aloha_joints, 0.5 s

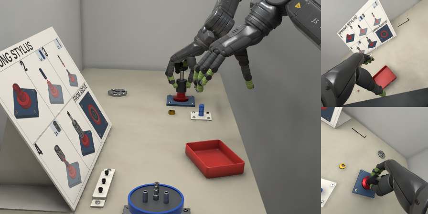R joints 86 42 -110 105 40 -70 99, 507 -197 63, 0 0 -100, 95 -33 0, 24, tips 10 27 124, 24 64 125, 7 68 125, -10 43 56, -22 42 51. L joints 46 39 -38 117 36 -97 46, 480 195 174, 0 0 -100, -100 0 0, 96, tips 15 12 123, 21 -106 124, 4 -106 125, -13 -107 122, -28 -104 102. Torso joints 366. Base. Camera 730 1066 427, -12 -94 -33, -99 12 3
[0.801, 0.675, -0.670, 2.044, 0.621, -1.686, 0.807, 1.00, 0.015, 0.012, 0.123, 0.021, -0.106, 0.124, 0.004, -0.106, 0.125, -0.013, -0.107, 0.122, -0.028, -0.104, 0.102, 1.493, 0.731, -1.914, 1.834, 0.706, -1.220, 1.732, 0.25, 0.010, 0.027, 0.124, 0.024, 0.064, 0.125, 0.007, 0.068, 0.125, -0.010, 0.043, 0.056, -0.022, 0.042, 0.051, 0.366, 0.000, 0.000, 0.000]

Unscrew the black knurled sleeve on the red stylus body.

[0.801, 0.674, -0.672, 2.043, 0.620, -1.687, 0.807, 1.00, 0.015, 0.012, 0.123, 0.021, -0.106, 0.124, 0.004, -0.106, 0.125, -0.013, -0.107, 0.122, -0.028, -0.104, 0.102, 1.549, 0.833, -1.983, 1.840, 0.736, -0.887, 1.354, 0.09, 0.016, 0.069, 0.104, 0.021, 0.045, 0.117, 0.005, 0.046, 0.115, -0.010, 0.043, 0.056, -0.022, 0.042, 0.051, 0.366, 0.000, 0.000, -0.001]
